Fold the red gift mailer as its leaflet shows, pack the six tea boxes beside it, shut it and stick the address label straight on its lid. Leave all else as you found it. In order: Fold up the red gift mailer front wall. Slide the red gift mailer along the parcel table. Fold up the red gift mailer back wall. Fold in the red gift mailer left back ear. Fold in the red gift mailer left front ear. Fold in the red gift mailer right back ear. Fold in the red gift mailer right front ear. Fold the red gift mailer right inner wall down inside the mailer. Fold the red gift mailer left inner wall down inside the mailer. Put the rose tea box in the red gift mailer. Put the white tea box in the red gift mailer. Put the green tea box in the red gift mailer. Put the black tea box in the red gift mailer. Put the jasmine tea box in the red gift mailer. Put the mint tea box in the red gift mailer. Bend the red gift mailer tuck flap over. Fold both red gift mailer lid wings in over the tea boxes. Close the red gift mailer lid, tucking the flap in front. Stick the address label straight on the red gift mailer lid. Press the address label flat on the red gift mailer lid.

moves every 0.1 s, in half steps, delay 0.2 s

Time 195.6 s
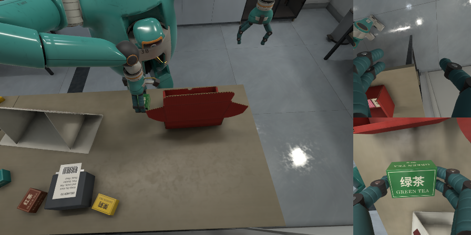C559 R461642354500600500498500400063t500460645i512540646m488540647e403548322 L582630429500600500598500480088t500553645i512448647m488448647e572550500

R508498502
R544498514500494500500
R584496525500490500500e592498506
R603496532500490500500
R605496533500490500500
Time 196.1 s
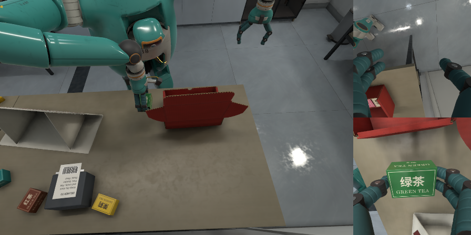C559 R465642355500600500500500400063t500460645i512540646m488540647e408548322 L581629429500600500598500480088t500553645i512448647m488448647e572550500

R595504524
R590508512e577516523
R589510508501500498500
R583512508
R548528505
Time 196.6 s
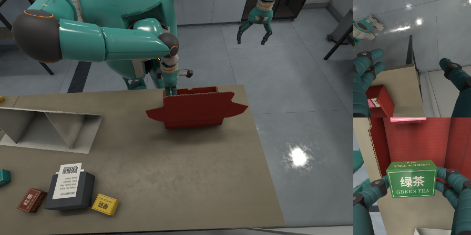C559 R492642361499600500506500400063t500460645i512540646m488540647e434551327 L581629429500600500598500479088t500553645i512448647m488448647e572550500

R515542500
R499548498
R496546499
R498528499
R500510500
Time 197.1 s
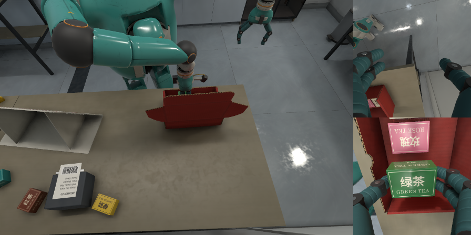C559 R503649362499600500506500400063t500460645i512540646m488540647e445559330 L582629429500600500598500480088t500553645i512448647m488448647e572550500

hold
hold
R503514503
R507528504
R507536504e517518507
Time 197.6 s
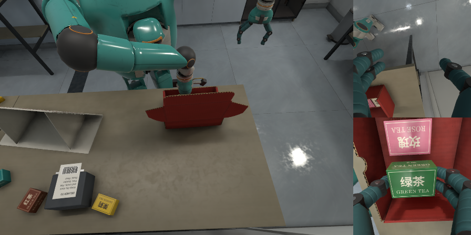C559 R503655362500600500506500400063t500460645i512540646m488540647e445561330 L581629429500600500598500480088t500553645i512448647m488448647e572550500

R508534502
R506524502
R502514499t500516498i500487499m500487499
R500508500t500505500i500496500m500496500
Rt500499500i500501500m500501500
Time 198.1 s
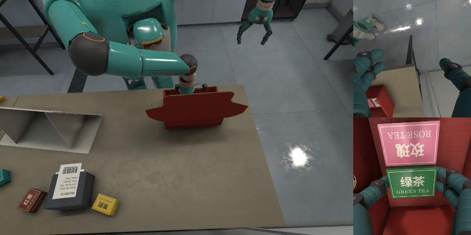C559 R505663363500600500506500400063t500460645i512540646m488540647e449566332 L582629429500600500598500480088t500553645i512448647m488448647e572550500

Rt500498500i500502500m500502500
Rt500497500i500503500m500503500
Rt500497500i500504500m500504500
Rt500497500
Ri500501500m500501500
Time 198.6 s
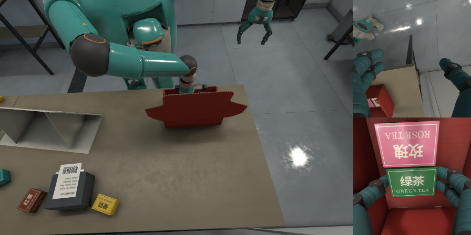C559 R505663363500600500506500400069t500457646i512543647m488543647e449567332 L582629429500600500598500480088t500553645i512448647m488448647e572550500

Rt500498500
Rt500498499
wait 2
R502472501t500497500i500501500m500501500
R500444500
R494422500t500499501
R482420499
